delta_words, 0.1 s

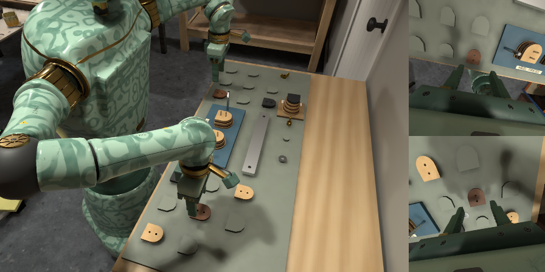R -20 616 408, 0 100 0, -30 0 -95, 59. L 45 571 891, 1 100 -1, -31 -1 -95, 58. Base. Camera 686, 0 70 71, 100 0 0

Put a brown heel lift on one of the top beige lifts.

R down 1 tipaway 0 L down 29 away 11 tipaway 0 B500500500
